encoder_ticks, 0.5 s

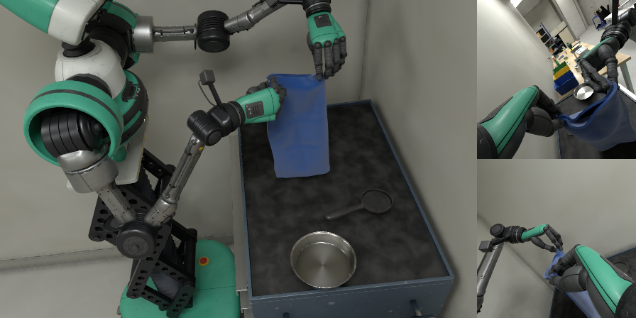R joints 8 13 -4 139 40 -62 66, 440 -62 326, 28 93 -23, 96 -26 11, 0, tips 14 39 125, 23 52 126, 4 51 126, -13 47 122, -28 49 109. L joints 78 4 -34 54 82 -88 -45, 562 -52 328, 1 -25 -97, -7 97 -25, 0, tips 14 -35 125, 20 -52 126, 3 -49 126, -12 -47 122, -27 -49 109. Torso joints 413. Camera 398 -898 889, -6 72 -69, 99 -4 -13
2135,2193,2007,3627,2507,1348,2799,0,14,39,125,23,52,126,4,51,126,-13,47,122,-28,49,109,2932,2089,1666,2665,2978,1045,1534,0,14,-35,125,20,-52,126,3,-49,126,-12,-47,122,-27,-49,109,413

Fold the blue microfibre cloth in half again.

2128,2096,1753,3645,1968,1359,3064,0,17,58,119,20,40,121,4,46,124,-13,47,122,-28,49,109,2944,2137,1689,2644,2999,1004,1491,0,16,-54,119,20,-41,122,5,-44,124,-12,-47,122,-27,-49,109,412
